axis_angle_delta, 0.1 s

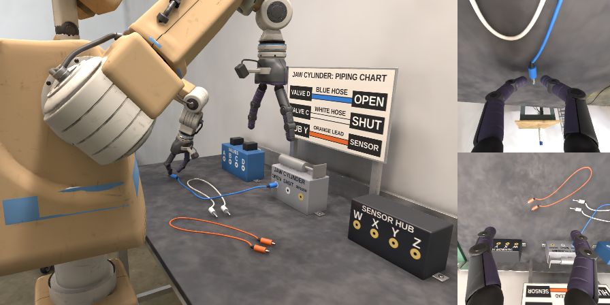R 404 -67 290, 0 0 -100, 0 100 0, 126, tips 0 -74 146, 0 74 147. L 383 509 36, -14 41 -90, -95 -32 0, 23, tips 0 20 146, 0 -19 147. Base. Camera -28 -675 426, 46 85 -25, 88 -48 1

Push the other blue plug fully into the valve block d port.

right position: 0.0 0.0 0.0; rotation: 0.78 -0.62 -0.11 0.1
left position: 0.1 0.1 -0.6; rotation: -0.10 0.07 0.99 0.5; gripper: 2.3; thumb: 0.0 0.0 0.0; index: 0.0 0.0 0.0
base: 0.0 0.0 0.0
